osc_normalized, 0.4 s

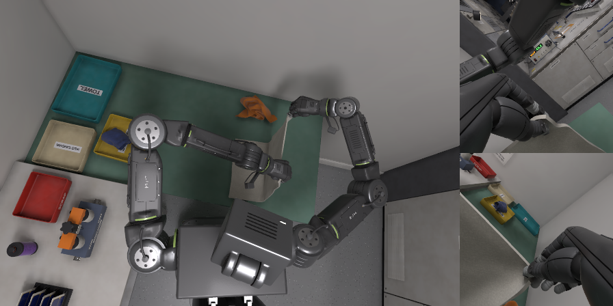R 540 -262 340, 15 25 -96, 22 93 28, 0, tips 18 41 104, 13 51 107, 4 33 103, -11 39 102, -24 40 92. L 288 -201 341, -6 -29 -96, 16 94 -29, 0, tips 12 -31 105, 19 -42 106, 4 -43 106, -10 -38 102, -23 -39 92. Base. Camera 105 79 1213, 30 -11 -95, -2 -99 11

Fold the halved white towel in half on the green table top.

[-0.048, -0.187, -0.294, -0.163, 0.049, -0.017, 1.00, 0.000, 0.000, 0.000, 0.000, 0.000, 0.000, 0.000, 0.000, 0.000, 0.000, 0.000, 0.000, 0.000, 0.000, 0.000, -0.043, -0.186, -0.290, 0.016, -0.001, -0.001, 1.00, 0.000, 0.000, 0.000, 0.000, 0.000, 0.000, 0.000, 0.000, 0.000, 0.000, 0.000, 0.000, 0.000, 0.000, 0.000, 0.000, 0.000, 0.000]
